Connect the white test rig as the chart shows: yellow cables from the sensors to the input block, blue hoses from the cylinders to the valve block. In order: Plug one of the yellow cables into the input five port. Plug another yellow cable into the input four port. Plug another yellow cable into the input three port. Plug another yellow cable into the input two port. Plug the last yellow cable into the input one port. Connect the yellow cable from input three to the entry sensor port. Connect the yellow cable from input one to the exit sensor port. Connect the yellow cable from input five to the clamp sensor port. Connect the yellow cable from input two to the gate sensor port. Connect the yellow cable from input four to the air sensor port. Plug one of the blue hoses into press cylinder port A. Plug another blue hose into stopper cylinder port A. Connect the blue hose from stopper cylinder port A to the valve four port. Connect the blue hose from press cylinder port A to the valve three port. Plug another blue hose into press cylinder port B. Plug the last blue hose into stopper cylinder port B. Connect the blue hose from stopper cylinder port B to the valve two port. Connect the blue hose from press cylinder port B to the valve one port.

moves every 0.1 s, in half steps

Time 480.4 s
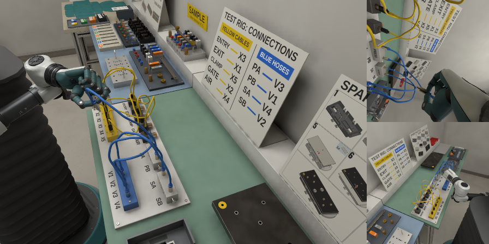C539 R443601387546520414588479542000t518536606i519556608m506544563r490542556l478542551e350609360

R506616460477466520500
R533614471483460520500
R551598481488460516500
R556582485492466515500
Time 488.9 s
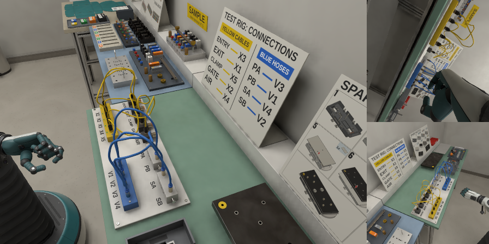C539 R409638368572519434568500574009t517530607i517564608m506543574r490540566l479539560e316597325

hold
hold
hold
hold
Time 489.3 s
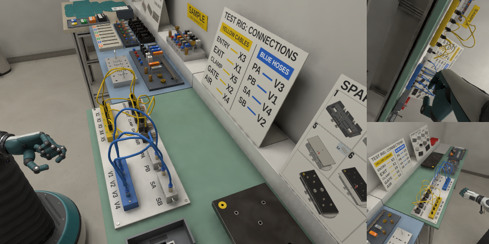C539 R411638369572519433568500574009t517530607i517564608m506543574r490540566l479539560e316597325

hold
hold
hold
hold
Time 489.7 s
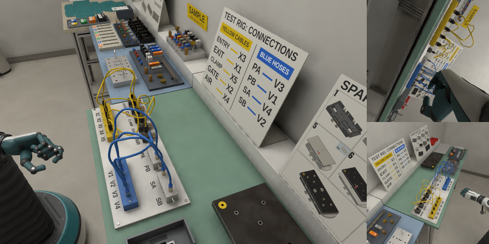C539 R410638369572519433568500574009t517530607i517564608m506543574r490540566l479539560e315597325

hold
hold
hold
hold
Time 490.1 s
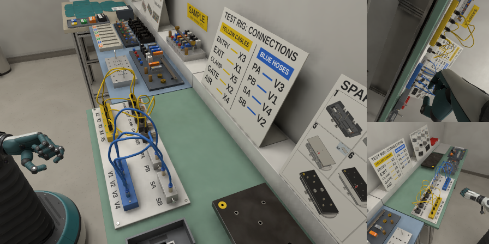C539 R410638369572519433568500574009t517530607i517564608m506543574r490540566l479539560e316597325

hold
hold
hold
hold
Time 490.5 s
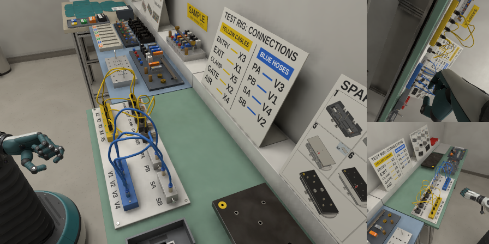C539 R410638369572519433568500574009t517530607i517564608m506543574r490540566l479539560e316597325

hold
hold
hold
hold
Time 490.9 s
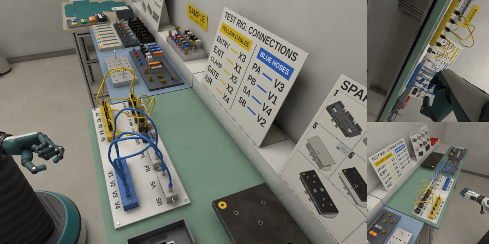C539 R410638369572519433568500574009t517530607i517564608m506543574r490540566l479539560e316597325

done
